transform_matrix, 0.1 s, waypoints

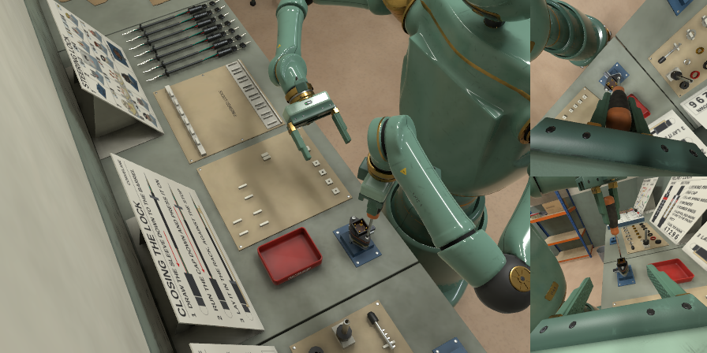R 379 -82 991, 1 93 -36, 100 -1 1, 95. L 385 118 1032, 0 0 -100, 85 53 0, 29. Base. Camera 793 515 1919, -22 -52 -82, -89 45 -5
right matrix: -0.008 1.000 0.012 0.379 0.356 -0.008 0.934 -0.082 0.934 0.011 -0.356 0.991; gripper: 0.095
left matrix: -0.534 0.845 -0.005 0.385 0.845 0.534 -0.002 0.118 0.001 -0.005 -1.000 1.032; gripper: 0.029
base: 0.000 0.000 0.000

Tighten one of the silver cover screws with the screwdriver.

right matrix: -0.011 1.000 0.003 0.379 0.364 0.001 0.931 -0.082 0.931 0.011 -0.364 0.992
left matrix: -0.824 0.567 -0.003 0.384 0.567 0.824 -0.008 0.118 -0.002 -0.009 -1.000 1.039; gripper: 0.000
base: 0.000 0.000 0.001
